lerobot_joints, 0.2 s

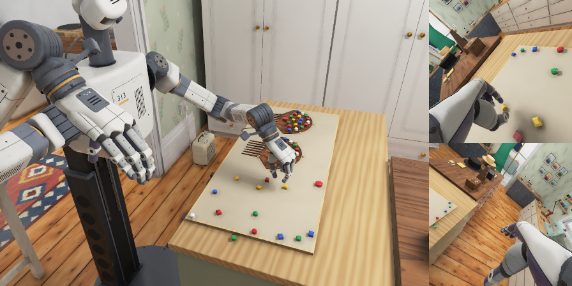R joints 121 83 -70 113 -85 103 -149, 400 -400 442, 0 0 -100, 100 0 0, 96, tips 15 -12 123, 21 106 124, 4 106 125, -13 107 122, -28 104 102. L joints 38 35 -40 106 38 -76 22, 574 151 62, 0 0 -100, -92 38 0, 11, tips 15 -29 124, 15 -65 125, 7 -44 74, -10 -40 66, -21 -39 59. Torso joints 723. Base. Camera 738 -768 759, -34 78 -52, 92 38 -4
{"right_j1.pos": 120.7, "right_j2.pos": 82.6, "right_j3.pos": -69.7, "right_j4.pos": 113.5, "right_j5.pos": -85.1, "right_j6.pos": 103.3, "right_j7.pos": -148.7, "right_grip.pos": 100, "right_thumb_x.pos": 15.0, "right_thumb_y.pos": -12.0, "right_thumb_z.pos": 123.1, "right_index_x.pos": 21.1, "right_index_y.pos": 105.6, "right_index_z.pos": 124.2, "right_middle_x.pos": 3.9, "right_middle_y.pos": 106.3, "right_middle_z.pos": 125.3, "right_ring_x.pos": -12.5, "right_ring_y.pos": 106.7, "right_ring_z.pos": 121.6, "right_little_x.pos": -28.1, "right_little_y.pos": 104.4, "right_little_z.pos": 102.2, "left_j1.pos": 37.9, "left_j2.pos": 34.8, "left_j3.pos": -40.1, "left_j4.pos": 105.9, "left_j5.pos": 38.2, "left_j6.pos": -76.1, "left_j7.pos": 21.9, "left_grip.pos": 11, "left_thumb_x.pos": 15.4, "left_thumb_y.pos": -28.6, "left_thumb_z.pos": 124.0, "left_index_x.pos": 15.2, "left_index_y.pos": -65.4, "left_index_z.pos": 125.4, "left_middle_x.pos": 6.6, "left_middle_y.pos": -43.6, "left_middle_z.pos": 73.8, "left_ring_x.pos": -9.7, "left_ring_y.pos": -40.0, "left_ring_z.pos": 65.7, "left_little_x.pos": -21.0, "left_little_y.pos": -39.2, "left_little_z.pos": 59.5, "t1.pos": 723.0, "forward.pos": 0.0, "left.pos": 0.0, "turn_left.pos": 0.0}

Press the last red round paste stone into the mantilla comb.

{"right_j1.pos": 120.7, "right_j2.pos": 82.6, "right_j3.pos": -69.7, "right_j4.pos": 113.4, "right_j5.pos": -85.1, "right_j6.pos": 103.2, "right_j7.pos": -148.7, "right_grip.pos": 100, "right_thumb_x.pos": 14.9, "right_thumb_y.pos": -12.0, "right_thumb_z.pos": 123.1, "right_index_x.pos": 21.1, "right_index_y.pos": 105.6, "right_index_z.pos": 124.3, "right_middle_x.pos": 3.9, "right_middle_y.pos": 106.3, "right_middle_z.pos": 125.3, "right_ring_x.pos": -12.6, "right_ring_y.pos": 106.7, "right_ring_z.pos": 121.6, "right_little_x.pos": -28.1, "right_little_y.pos": 104.4, "right_little_z.pos": 102.2, "left_j1.pos": 40.3, "left_j2.pos": 28.0, "left_j3.pos": -45.0, "left_j4.pos": 105.4, "left_j5.pos": 32.7, "left_j6.pos": -79.1, "left_j7.pos": 27.0, "left_grip.pos": 12, "left_thumb_x.pos": 15.5, "left_thumb_y.pos": -28.4, "left_thumb_z.pos": 124.0, "left_index_x.pos": 14.8, "left_index_y.pos": -64.5, "left_index_z.pos": 125.3, "left_middle_x.pos": 6.6, "left_middle_y.pos": -43.7, "left_middle_z.pos": 74.0, "left_ring_x.pos": -9.8, "left_ring_y.pos": -40.0, "left_ring_z.pos": 65.9, "left_little_x.pos": -21.2, "left_little_y.pos": -39.4, "left_little_z.pos": 59.3, "t1.pos": 722.9, "forward.pos": 0.0, "left.pos": -0.1, "turn_left.pos": 0.0}
